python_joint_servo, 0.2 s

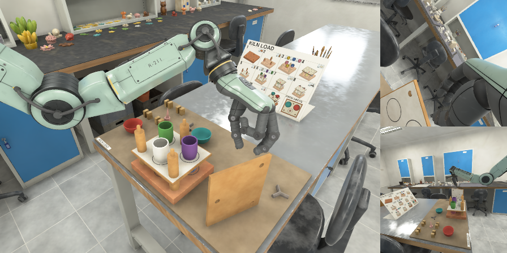R joints 20 37 75 -46 -90 35, 651 -374 280, -26 -25 -93, 34 -93 16, 27, tips 19 33 149, 31 80 150, 8 79 150, -13 49 80. Torso joints 838. Base. Camera 274 -606 645, 52 61 -60, 77 -64 0
arm.servo_j([0.349, 0.652, 1.306, -0.795, -1.576, 0.614])
arm.gripper.move(0.027)
arm.move_thumb(0.019, 0.033, 0.149)
arm.move_index(0.031, 0.080, 0.150)
arm.move_middle(0.008, 0.079, 0.150)
arm.move_ring(-0.013, 0.049, 0.080)
torso.move(0.838)
base.move(0.000, 0.000, 0.000)

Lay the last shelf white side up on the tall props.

arm.servo_j([0.364, 0.773, 1.102, -0.775, -1.683, 0.869])
arm.move_thumb(0.019, 0.034, 0.149)
arm.move_ring(-0.013, 0.049, 0.079)
